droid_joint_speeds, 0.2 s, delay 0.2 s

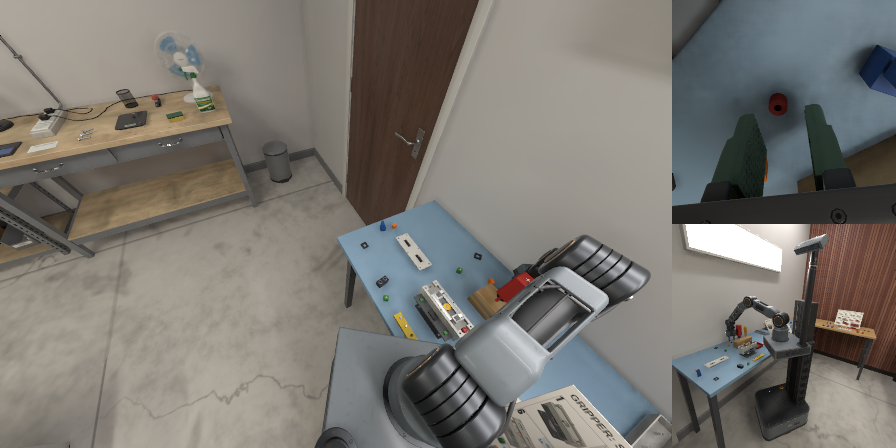R joints 47 63 75 0 42 38, 432 -401 858, 0 0 -100, -100 -7 0, 32. Torso joints 594. Base. Camera 15 178 1617, 63 10 -77, 16 -99 0

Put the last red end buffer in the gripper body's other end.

[0.04, 0.19, -0.26, 0.00, 0.07, -0.03, 0.66, 0.000, 0.000, 0.000, 0.00]
